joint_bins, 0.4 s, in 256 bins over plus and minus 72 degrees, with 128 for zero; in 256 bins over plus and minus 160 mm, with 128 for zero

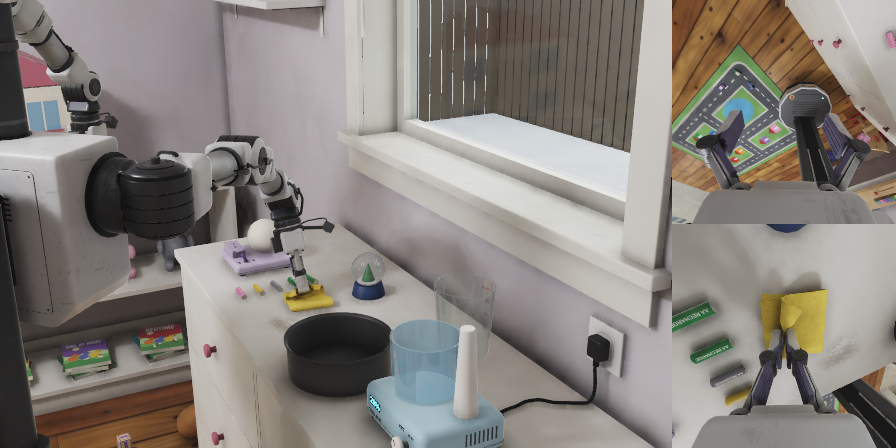R joints 90 -9 34 -16 -68 72, 686 -212 893, -17 -28 -94, -79 -53 30, 3. L joints 144 1 102 0 -41 0, 564 244 1145, 0 0 -100, 0 -100 0, 96. Torso joints 781. Camera -882 -925 1640, 88 35 -33, 36 -93 -3

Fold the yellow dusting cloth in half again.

130 131 130 139 134 117 77 128 128 128 128 128 128 255 128
